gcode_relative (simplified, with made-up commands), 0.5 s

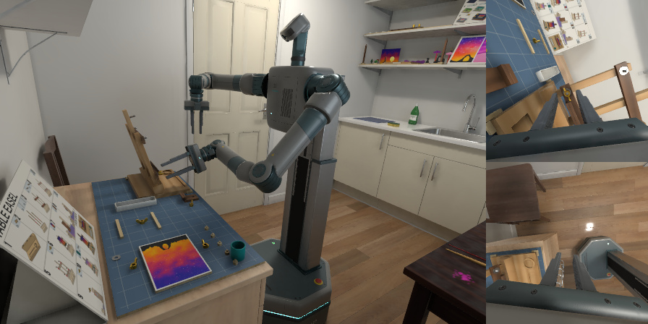R 392 -380 1016, 0 0 -100, -97 26 0, 30. L 643 -109 915, 96 0 -28, 28 -25 93, 46. Base. Camera 950 983 1324, -51 -80 -31, -85 52 5

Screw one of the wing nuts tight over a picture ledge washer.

T2 G91 G1 X0.6 Y0.1 Z0.4 A-59.4 B8.4 C14.4 S46.1
